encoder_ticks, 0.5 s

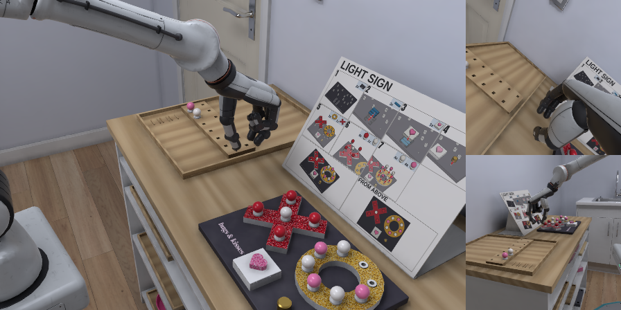R joints 10 0 116 2 32 -24, 614 -57 108, 1 -1 -100, 100 -3 1, 30, tips 21 40 177, 34 92 178, 8 92 178, -14 57 94, -30 55 84. Torso joints 386. Base. Camera 51 -742 639, 51 67 -54, 79 -61 0
2161,2045,3365,2071,2414,1776,30,21,40,177,34,92,178,8,92,178,-14,57,94,-30,55,84,386,0,0,2048

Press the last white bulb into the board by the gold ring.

1982,2076,3333,1784,2428,2204,30,21,40,177,34,92,178,8,92,178,-14,57,94,-30,55,84,386,0,0,2048
